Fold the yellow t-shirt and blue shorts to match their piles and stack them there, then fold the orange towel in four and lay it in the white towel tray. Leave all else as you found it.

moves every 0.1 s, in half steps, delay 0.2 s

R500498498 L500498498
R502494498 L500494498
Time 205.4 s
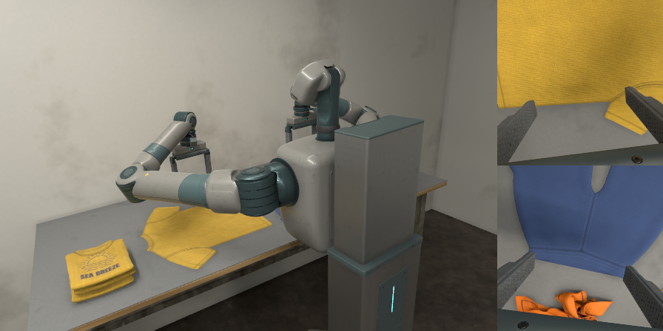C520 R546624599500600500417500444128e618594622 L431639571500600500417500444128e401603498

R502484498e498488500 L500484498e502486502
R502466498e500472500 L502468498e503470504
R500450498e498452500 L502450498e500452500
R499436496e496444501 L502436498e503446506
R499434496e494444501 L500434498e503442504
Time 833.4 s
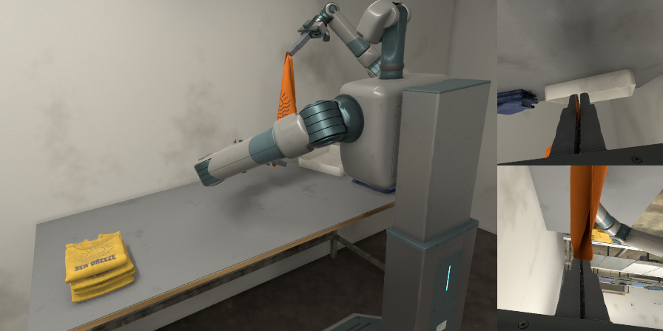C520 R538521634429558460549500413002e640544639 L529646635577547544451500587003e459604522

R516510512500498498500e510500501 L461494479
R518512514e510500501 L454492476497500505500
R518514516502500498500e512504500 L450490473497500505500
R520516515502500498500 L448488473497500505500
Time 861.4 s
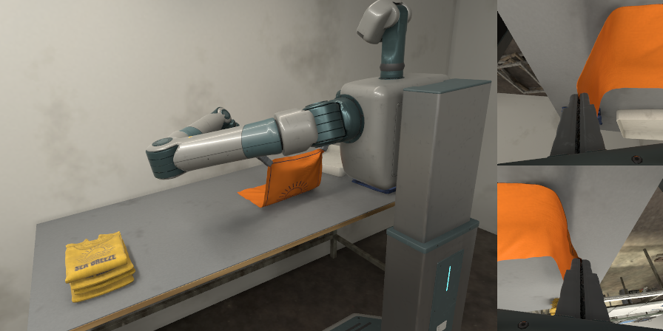C520 R567620592454574452548475416002e679598628 L511620560566574515452525584002e438575469

R519532465491498495500 L520534467491500495500
R520532467491498495500 L520532469491500495500
R518528471491500495500 L518528471492500497500
R517526473 L517524473494500497500
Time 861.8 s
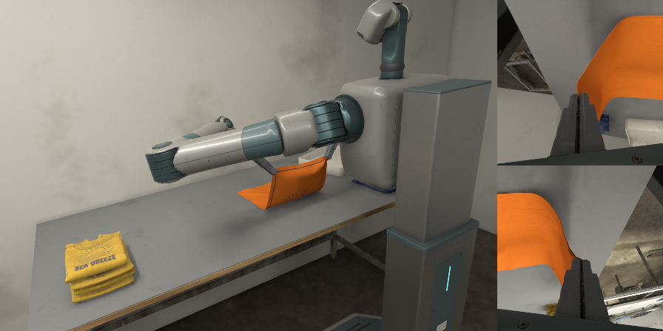C520 R570626586456573447547468418002e682602626 L514626554568573511453532582002e438578467

R515522476494500497500 L515522476494500497500
R513520478 L511520478
R508514487496500499500 L508514485496500499500
hold
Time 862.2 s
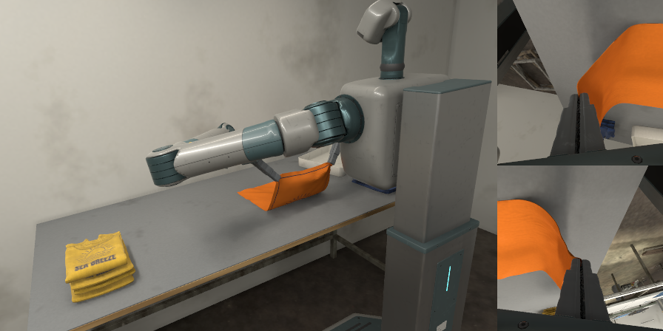C520 R573631582458571444546464419002e684604624 L517631550569571508454536581002e439579465

hold
hold
hold
hold
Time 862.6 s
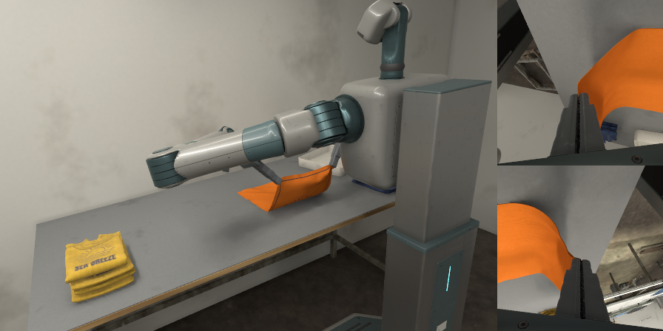C520 R573632581458571443546462419002e684605624 L517632548570571507454537580002e439579465

R499496504 L497496506
R493494511 L492494513
R489492520 L489492520
R485490524 L485490524498500498500
R481490527498500498500 L485490526
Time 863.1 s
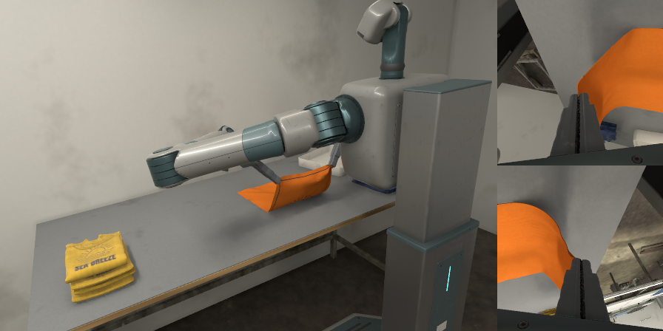C520 R572632582458571443546462419002e683604624 L516632550570571507454537580002e439580466

R480490529 L482492529
R478492533 L480492531
R479494535 L476492534
R477494538 L477494536498500500500
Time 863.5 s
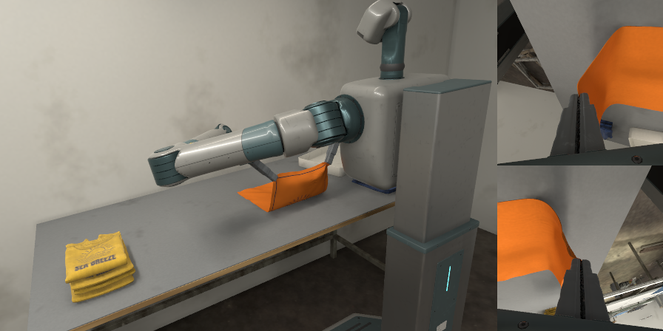C520 R569631588459571442546461420002e679604626 L513631555570571506454539580002e438580470

R475494540498500498500 L475494540
R472496542 L473496542498500498500
R470498545 L472496544
R468500547 L470498547e502500544
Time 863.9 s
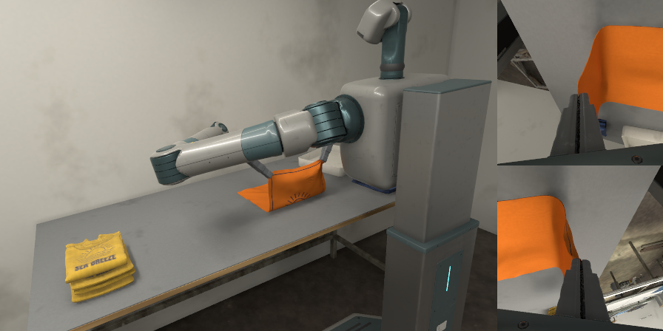C520 R564630594459570441546460420002e674604628 L508630562571570505454540580002e439581476

R468500549 L470500549498500500500
R467504551 L468504549
R467508553 L467510551
R465514553 L465514551500500502500
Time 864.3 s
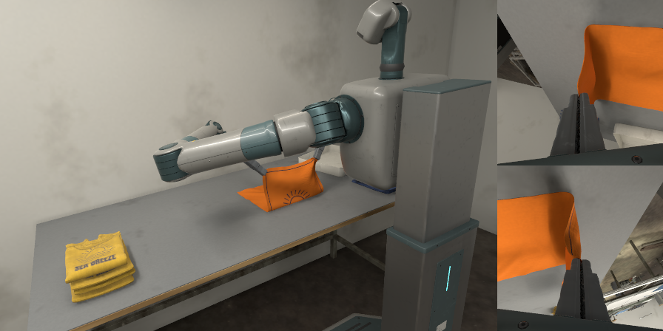C520 R559630603460570441546460421002e668603629 L503630570571570504455541579002e439582483

R465518553502500498500 L465518553
R465522553 L465522553
R465524553 L465526553500500502500
R465526553 L467528551
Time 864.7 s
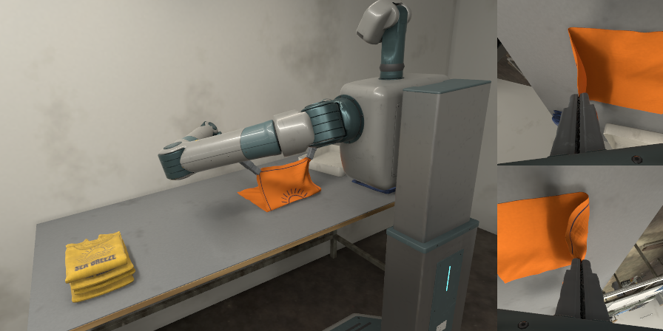C520 R552633612460570441545459421002e660604630 L497633579571570504455541580002e440584491

R465526551 L467528551499500504500
R464528549 L468528549e516504556
R466530547502500498500 L468530547
R468534545504500497500 L470532545
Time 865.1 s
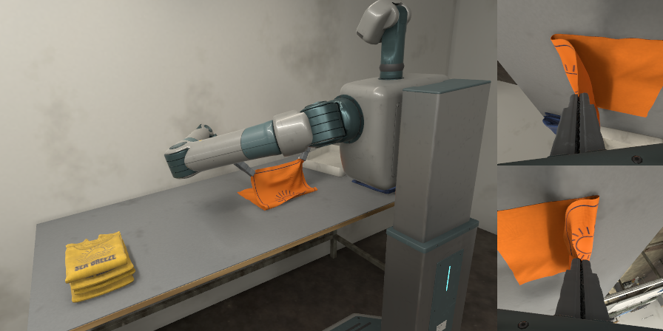C520 R546638621461570441545459421002e652604631 L490638588570571503455541579002e443586500

R470536545 L472536542
R470540543 L473540540503500504500
R472540542e449496499 L475542538
R475540538504500499500 L477542536
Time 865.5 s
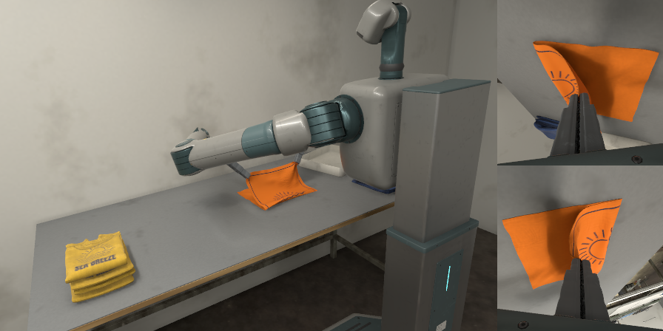C520 R540644629461571442545459421002e643604631 L485644595570571503455541580002e446588508

R477540536 L478540533
R478540531 L480538531501500504500
R480538529 L482536529
R483536527504500501500 L483536527
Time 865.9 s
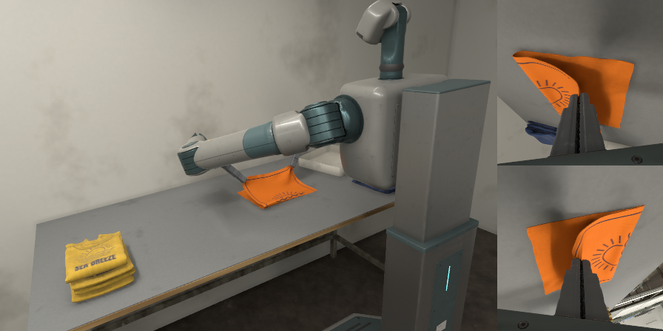C520 R536651635462572442545460420002e635604630 L481652601569572504455540580002e449591515

R485534522 L485534522
R487534522 L487532520502500502500
R486532518 L488530518
R490530517 L490528516
